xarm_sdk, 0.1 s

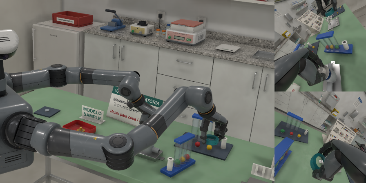R 703 -438 188, 0 0 -100, 100 -5 0, 49, tips 16 12 123, 26 78 125, 6 78 125, -14 42 57. L 633 -161 110, -1 0 -100, -85 53 1, 17, tips 17 -28 123, 25 -62 125, 6 -61 124, -13 -42 57. Base. Camera -358 -1312 859, 58 74 -35, 80 -60 7
right.set_servo_cartesian([702.7, -437.5, 188.3, 179.8, 0.2, 87.0])
right.set_gripper_position(438)
right.move_thumb(16.4, 12.0, 123.5)
right.move_index(26.4, 78.4, 124.6)
right.move_middle(5.6, 77.6, 124.7)
right.move_ring(-13.5, 42.5, 56.7)
left.set_servo_cartesian([632.7, -160.8, 110.0, 179.6, -0.1, -121.7])
left.set_gripper_position(146)
left.move_thumb(16.7, -28.5, 123.0)
left.move_index(24.8, -61.7, 124.5)
left.move_middle(5.6, -61.3, 124.1)
left.move_ring(-13.5, -41.9, 56.8)
base.move(0.0, 0.0, 0.0)

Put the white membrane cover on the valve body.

right.set_servo_cartesian([702.9, -436.7, 188.9, 179.8, 0.2, 87.0])
right.set_gripper_position(309)
right.move_thumb(18.9, 42.0, 117.5)
right.move_index(25.5, 62.6, 121.9)
right.move_middle(5.6, 62.9, 120.7)
right.move_ring(-13.3, 41.7, 57.3)
left.set_servo_cartesian([632.6, -158.8, 104.1, 180.1, -0.1, -121.6])
left.set_gripper_position(18)
left.move_thumb(18.3, -42.1, 119.3)
left.move_index(23.9, -54.0, 122.3)
left.move_middle(5.6, -55.1, 121.6)
left.move_ring(-13.4, -42.3, 56.4)
